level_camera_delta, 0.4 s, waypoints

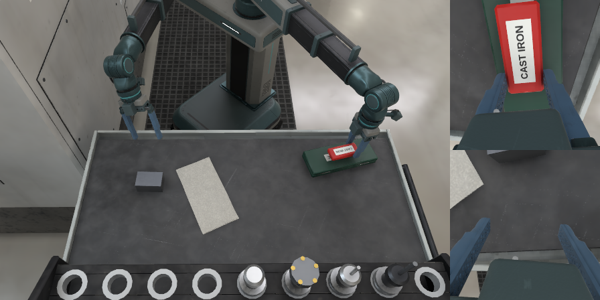R -248 911 663, 21 91 -35, -94 28 19, 80. L 418 932 630, -1 100 -1, -25 0 97, 42. Camera 996, 0 83 55, 100 0 0

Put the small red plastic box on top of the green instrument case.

R500517500 L500518499500501500497
